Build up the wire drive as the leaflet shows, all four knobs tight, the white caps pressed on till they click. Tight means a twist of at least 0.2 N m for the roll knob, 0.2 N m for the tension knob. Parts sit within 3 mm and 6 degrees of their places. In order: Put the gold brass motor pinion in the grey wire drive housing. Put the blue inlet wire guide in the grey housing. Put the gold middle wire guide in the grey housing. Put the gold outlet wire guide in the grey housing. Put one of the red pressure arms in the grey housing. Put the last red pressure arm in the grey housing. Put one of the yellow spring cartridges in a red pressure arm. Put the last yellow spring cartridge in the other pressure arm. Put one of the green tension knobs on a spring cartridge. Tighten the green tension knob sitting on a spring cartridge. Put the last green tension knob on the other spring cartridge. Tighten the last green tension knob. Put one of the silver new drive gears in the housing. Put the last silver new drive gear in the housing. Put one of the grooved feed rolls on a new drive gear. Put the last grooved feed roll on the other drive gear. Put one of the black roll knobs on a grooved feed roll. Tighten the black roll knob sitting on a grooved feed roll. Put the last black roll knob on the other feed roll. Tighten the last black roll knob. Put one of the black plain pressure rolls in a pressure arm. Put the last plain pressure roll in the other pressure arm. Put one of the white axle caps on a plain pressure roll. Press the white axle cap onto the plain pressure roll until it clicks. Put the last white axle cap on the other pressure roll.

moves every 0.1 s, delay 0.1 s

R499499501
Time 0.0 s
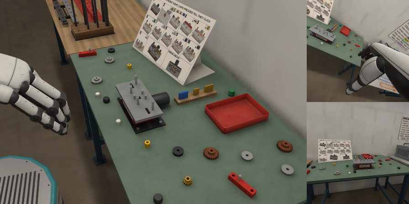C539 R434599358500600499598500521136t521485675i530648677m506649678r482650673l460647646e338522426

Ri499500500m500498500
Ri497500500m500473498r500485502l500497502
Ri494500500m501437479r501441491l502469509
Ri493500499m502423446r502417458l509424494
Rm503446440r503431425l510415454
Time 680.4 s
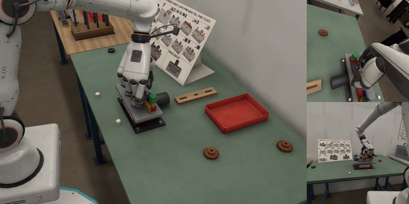C539 R495661459509598516469518407023t523535655i524598656m508561605r486558593l470556584e416561421

R500488499498500501500
R500479500496500502500
R500469502494499504500
R497468508494495504500
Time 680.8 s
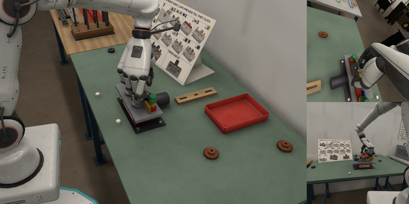C539 R495657459507599514469515406023t523535655i524598656m508561605r486557593l470556585e417561422

R493477518495489502500
R490485524496485501500
R490489526497484501500
R489489526497484501500t500497500i500503500
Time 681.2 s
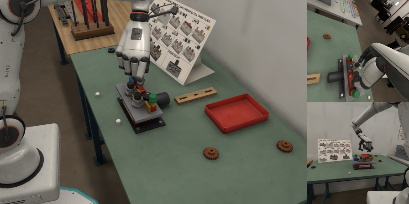C539 R493646465502600507483507402023t523535655i524598656m508561605r486557593l470556585e417562426

R489488526497484501500
R488488526497484501500
R488491525498484500500
R489496526499484500500
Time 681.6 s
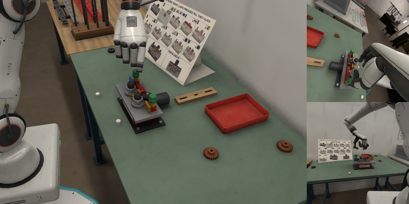C539 R488641477499600501507501400027t523533655i524601656m508561605r486557593l470556585e415563431

R488502528499483500500
R487507531500483500500
R487507531501483500500
R488507531501484500500
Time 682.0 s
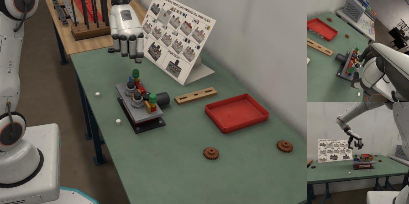C539 R483642490499600499532499405027t523532655i524601656m508561605r486557593l470556585e412564435

R487508531501484500500
R487509531502483500500
R487508531502483500500
R487507531502483500500
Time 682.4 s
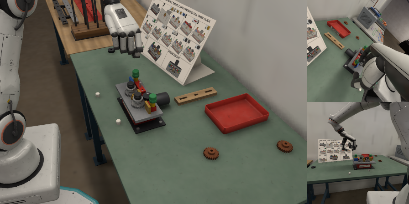C539 R478646504498600498555499416027t523532655i524601656m508561605r486557593l470556585e410565439

R486507532502483499500
R486507532501483499500
R486507531501484500500
R487508530502484501500
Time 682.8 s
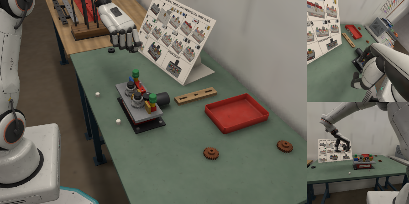C539 R473649519499600498574499433027t523532655i524601656m508561605r486557593l470556585e407567443

R487507530502483500500
R488507531502483500500
R488507531502484500500
R488508531502483500500
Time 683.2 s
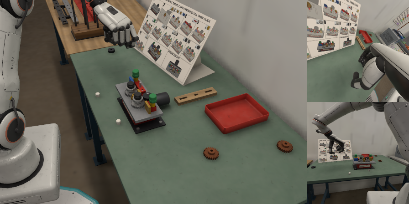C539 R468653533499600498589499454027t523532655i524601656m508561605r486557593l470556585e405569447

R487508532501483500500
R487508532501484500500
R487507532502484500500
R488508532502483500500
